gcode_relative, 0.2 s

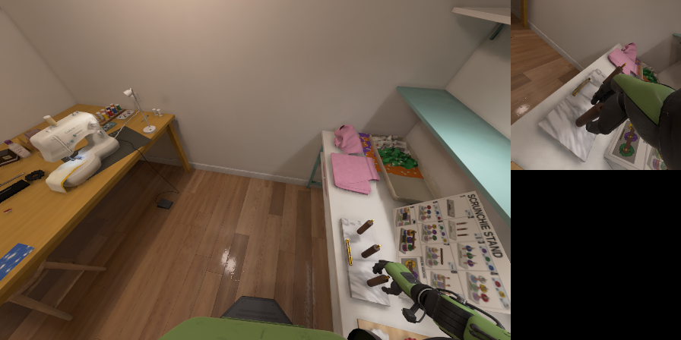R 282 -433 866, 1 0 -100, 100 5 1, 37, tips 15 21 125, 24 73 126, 7 72 125, -10 41 66. Base. Head 5 48. Camera 129 6 1581, 67 6 -74, 9 -100 0

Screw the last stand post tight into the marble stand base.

G91 G1 X0.1 Y-1.2 Z-0.2 A0.0 B0.0 C-1.4 S22.3
M100 (index) 0.1 1.6 0.1
M100 (middle) 0.0 -3.0 0.0
